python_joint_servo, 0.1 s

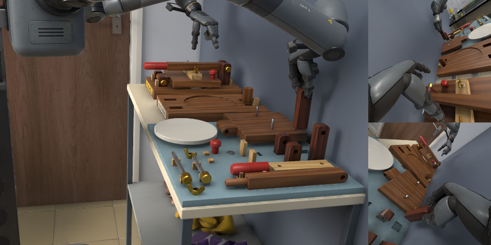R joints 84 81 -110 71 -18 54 68, 626 -359 976, 26 -2 -97, 18 98 3, 17, tips 17 28 123, 25 62 125, 6 62 124, -13 41 59. L joints 41 52 -21 84 96 -72 -46, 651 233 979, 8 -19 -98, -39 90 -21, 71, tips 17 13 122, 29 -106 124, 6 -44 75, -13 -40 67. Torso joints 652. Base. Camera -91 -1167 1246, 41 85 -34, 91 -41 6
right.servo_j([1.461, 1.417, -1.918, 1.235, -0.317, 0.942, 1.195])
right.gripper.move(0.017)
right.move_thumb(0.017, 0.028, 0.123)
right.move_index(0.025, 0.062, 0.125)
right.move_middle(0.006, 0.062, 0.124)
right.move_ring(-0.013, 0.041, 0.059)
left.servo_j([0.724, 0.911, -0.371, 1.459, 1.682, -1.265, -0.799])
left.gripper.move(0.071)
left.move_thumb(0.017, 0.013, 0.122)
left.move_index(0.029, -0.106, 0.124)
left.move_middle(0.006, -0.044, 0.075)
left.move_ring(-0.013, -0.040, 0.067)
torso.move(0.652)
base.move(0.000, 0.000, 0.000)

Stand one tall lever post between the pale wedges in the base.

right.servo_j([1.552, 1.430, -1.914, 1.376, -0.406, 0.869, 1.357])
right.gripper.move(0.002)
right.move_thumb(0.019, 0.043, 0.119)
right.move_index(0.024, 0.053, 0.123)
right.move_middle(0.006, 0.054, 0.122)
right.move_ring(-0.013, 0.042, 0.057)
left.servo_j([0.724, 0.911, -0.371, 1.458, 1.683, -1.265, -0.800])
base.move(0.000, 0.000, 0.001)
